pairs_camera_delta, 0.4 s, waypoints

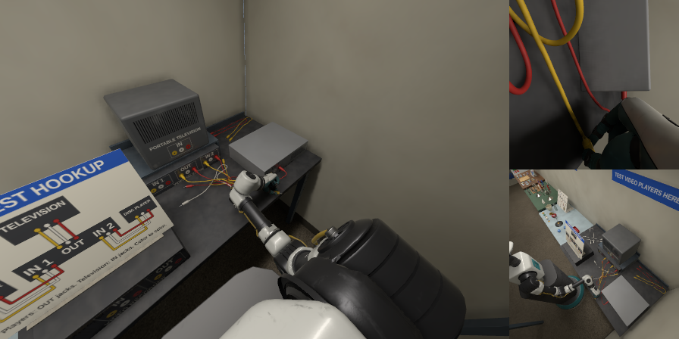R 100 105 809, 60 65 46, 24 -70 67, 0, tips 16 38 123, 16 59 125, 7 45 63, -10 43 56, -22 42 51. Base. Head -38 45. Camera 671, 1 -69 -72

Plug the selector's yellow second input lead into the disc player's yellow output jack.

position x=+11 y=-5 z=+6 rotation rx=+0.0 ry=-4.2 rz=-4.3 thumb thumb_x=+1 thumb_y=+14 thumb_z=-5 index index_x=+2 index_y=-14 index_z=-5 middle middle_x=+0 middle_y=+0 middle_z=+0 ring ring_x=+0 ring_y=-1 ring_z=+0 little little_x=+0 little_y=+0 little_z=+0 | base forward=+0 left=+0 turn_left=+0.0
